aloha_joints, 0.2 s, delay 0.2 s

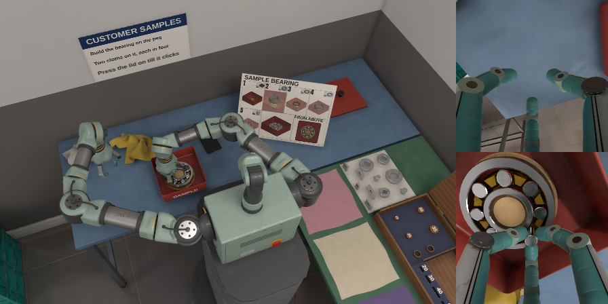R joints 92 -19 -101 69 -113 95 128, 423 206 53, 1 0 -100, -35 94 -1, 13, tips 0 -15 145, 12 7 145, -13 7 145. L joints 110 64 -105 91 -119 114 -94, 485 438 165, 0 0 -100, 12 -99 0, 45, tips 0 30 147, 27 -15 146, -26 -15 147. Torso joints 306. Base. Camera -448 269 1560, 50 -19 -84, -35 -94 1
[1.917, 1.114, -1.827, 1.596, -2.081, 1.985, -1.639, 0.31, 0.000, 0.030, 0.147, 0.027, -0.015, 0.146, -0.026, -0.015, 0.147, 1.614, -0.334, -1.766, 1.208, -1.972, 1.666, 2.239, 0.09, 0.000, -0.015, 0.145, 0.012, 0.007, 0.145, -0.013, 0.007, 0.145, 0.306, 0.000, 0.000, 0.000]

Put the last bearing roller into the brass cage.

[1.916, 1.114, -1.827, 1.596, -2.081, 1.985, -1.639, 0.31, 0.000, 0.030, 0.147, 0.026, -0.015, 0.147, -0.027, -0.015, 0.147, 1.602, -0.334, -1.772, 1.208, -1.978, 1.658, 2.244, 0.00, 0.000, -0.010, 0.143, 0.004, 0.003, 0.141, -0.005, 0.002, 0.141, 0.306, 0.000, 0.000, 0.000]
